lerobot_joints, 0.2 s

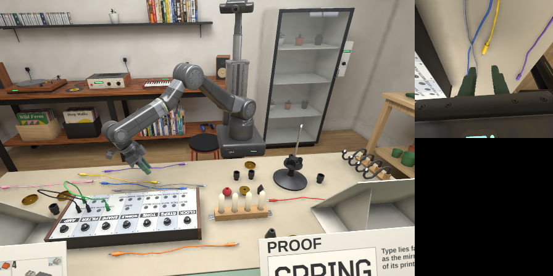R joints 51 64 43 11 97 28, 403 -485 91, -8 43 -90, -99 -17 0, 26. Torso joints 455. Base. Camera 1173 -258 668, -87 4 -49, 6 100 -2
{"j1.pos": 51.4, "j2.pos": 64.2, "j3.pos": 43.0, "j4.pos": 11.5, "j5.pos": 96.5, "j6.pos": 28.1, "grip.pos": 24, "t1.pos": 455.0, "forward.pos": 0.0, "left.pos": 0.0, "turn_left.pos": 0.0}

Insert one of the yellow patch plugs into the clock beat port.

{"j1.pos": 55.5, "j2.pos": 68.2, "j3.pos": 36.2, "j4.pos": 20.2, "j5.pos": 105.4, "j6.pos": 36.6, "grip.pos": 24, "t1.pos": 455.0, "forward.pos": 0.1, "left.pos": -0.2, "turn_left.pos": 0.0}
